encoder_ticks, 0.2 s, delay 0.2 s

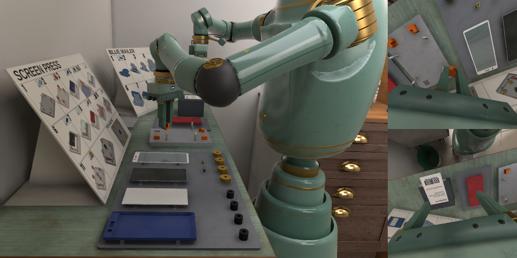R joints 79 75 -66 138 131 -120 102, 340 -300 183, 0 0 -100, 0 100 0, 110. L joints 71 19 -71 98 110 -127 80, 459 58 84, -1 0 -100, 60 80 0, 17. Torso joints 302. Base. Camera 429 876 334, -6 -95 -31, -100 5 5
2949,2904,1294,3614,3539,687,3209,110,2855,2270,1236,3166,3305,600,2959,17,302,0,0,2048

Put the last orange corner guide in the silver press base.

2949,2904,1294,3614,3539,687,3209,110,2889,2173,1205,3059,3275,648,3126,13,302,0,0,2048
